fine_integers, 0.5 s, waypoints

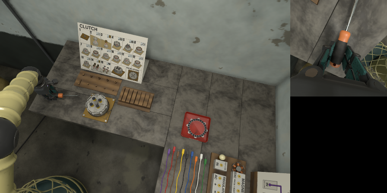R 732 119 53, -1 0 -100, -90 -44 1, 32. Base. Camera 543 -580 1071, 37 17 -91, 41 -91 0
73152,11943,5338,26614,-16609,-99,3217,0,0,0

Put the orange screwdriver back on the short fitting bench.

75528,13530,2129,24389,-19873,-30,0,-3,14,-1
